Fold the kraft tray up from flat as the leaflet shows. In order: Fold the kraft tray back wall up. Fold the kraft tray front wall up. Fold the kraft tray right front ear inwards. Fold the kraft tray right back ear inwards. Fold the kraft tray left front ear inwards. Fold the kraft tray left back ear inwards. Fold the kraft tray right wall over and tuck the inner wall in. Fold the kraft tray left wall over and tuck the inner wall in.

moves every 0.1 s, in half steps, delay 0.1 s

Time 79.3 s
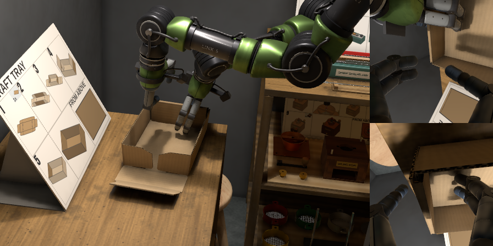C528 R511695616473596503479497402078t500451646i512546647m488546646e597626638 L494669602514574565469566431040t500529629i512472630m488472630e574622553

R486494491504500484500 L495504373476478508500
R487502489503500486500 L491508367481486506500
R486510486504500489500 L486512365483490505500
R484512486504500489500 L485514367486492503500
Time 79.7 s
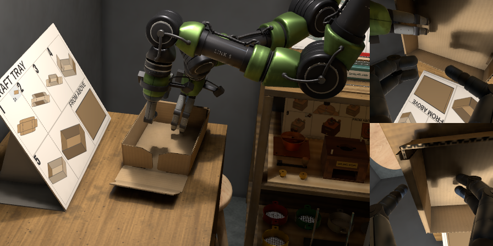C528 R509694615483598505479502402080t500451646i512548647m488547647e590623635 L492670581502584555476554419040t500529629i512472630m488472630e580625548

R483514488504500489500 L485514367486492503500
R484514490504500489500 L489518368486492503500
R490514492 L488532374486494503500
R495518496 L490548381484496503500
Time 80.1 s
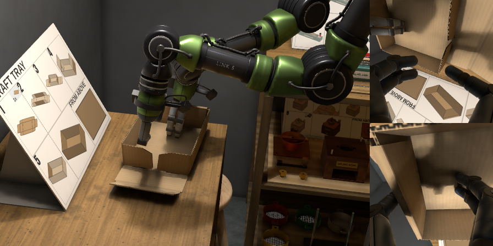C528 R506696612489599508479506402079t500451646i512547646m488547647e582618630 L489672558497588548479547414040t500529629i512472630m488472630e580625543

R500524500503502499500i500503501 L488564387483498505500
R501528504503502499500i500505502 L486574397483498505500
R502528505i500507503 L486590421
R502530507i500508503m500501500 L489600449493500502500
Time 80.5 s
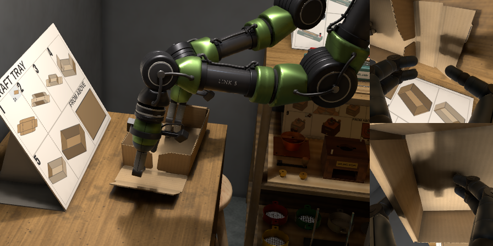C528 R505697611491599507479505402077t500451646i512542644m488547647e578616629 L488682537495591541480539410040t500529629i512472630m488472630e580624539

Ri500510503 L495590483
Ri500511503m500502500 L499566508
Ri500513504m500503501 L500536517
Ri500514504
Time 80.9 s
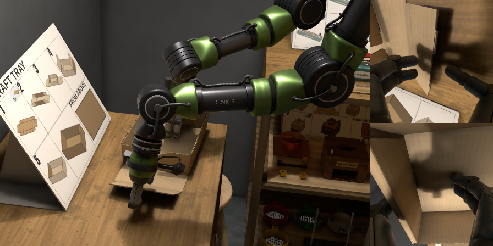C528 R505697611492600504480503402076t500451646i512542644m488546646e578616629 L487697531495592538480537409040t500529629i512472630m488472630e577623537

Ri500515504m500504500
Ri500516504
Ri500517503
Ri500519503m500501500
